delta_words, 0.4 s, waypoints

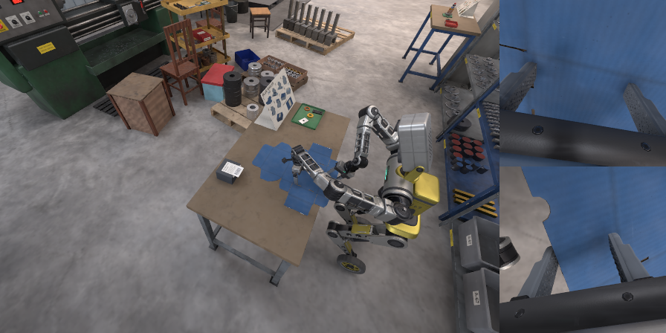R 545 1072 757, -37 91 19, -81 -42 42, 60. L 328 1065 748, 22 97 -11, 46 0 89, 104. Base. Camera 1081, 1 79 61, 100 -2 0

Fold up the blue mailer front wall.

R left 10 up 25 away 5 tipaway 0 L down 15 tipnear 1 open 1 B500500500
